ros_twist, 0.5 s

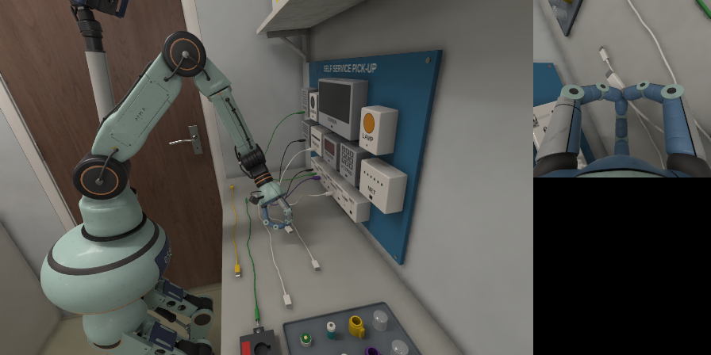R 450 -57 73, 29 -57 -77, -25 74 -63, 3, tips 0 -9 131, 10 5 131, -8 3 132. Base. Camera 319 -678 539, 12 90 -42, 98 -17 -9

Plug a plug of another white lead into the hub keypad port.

twist: {linear: {x: -0.009, y: 0.060, z: 0.044}, angular: {x: 0.07, y: -0.02, z: 0.56}}
gripper: {position: 0.000}
thumb: {thumb_x: 0.000, thumb_y: 0.000, thumb_z: 0.000}
index: {index_x: -0.001, index_y: -0.002, index_z: 0.000}
middle: {middle_x: 0.000, middle_y: 0.000, middle_z: 0.000}
cmd_vel: {linear: {x: 0.000, y: 0.000}, angular: {z: 0.000}}
